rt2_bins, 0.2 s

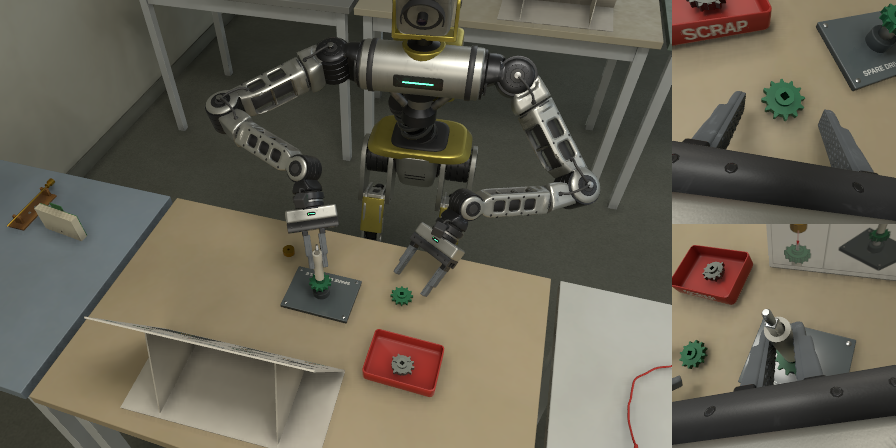R 535 -143 119, 70 30 -65, 39 -92 0, 18. L 480 59 43, 62 -45 -64, -58 -81 0, 75. Base. Camera 1282 129 1070, -66 -20 -72, -24 97 -5

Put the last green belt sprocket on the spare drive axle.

0 128 128 123 128 128 128 225 128 128 128 128 128 128 82 128 128 128
